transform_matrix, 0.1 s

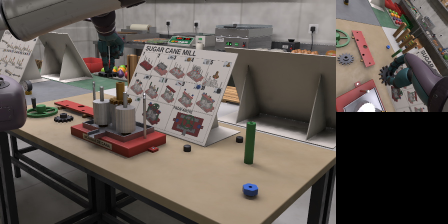R 486 265 204, 1 0 -100, 62 79 1, 18, tips 15 31 124, 23 63 125, 7 65 126, -10 43 56, -22 42 51. Base. Camera 2 -839 391, 53 80 -28, 83 -55 1
matrix: -0.785 0.619 0.006 0.486 0.619 0.785 0.003 0.265 -0.003 0.006 -1.000 0.204; gripper: 0.018; thumb: 0.015 0.031 0.124; index: 0.023 0.063 0.125; middle: 0.007 0.065 0.126; ring: -0.010 0.043 0.056; little: -0.022 0.042 0.051
base: 0.000 0.000 0.000

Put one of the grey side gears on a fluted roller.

matrix: -0.843 0.537 0.003 0.449 0.537 0.843 -0.001 0.210 -0.003 0.001 -1.000 0.227; gripper: 0.003; thumb: 0.015 0.044 0.120; index: 0.022 0.058 0.124; middle: 0.006 0.055 0.122; ring: -0.010 0.042 0.056
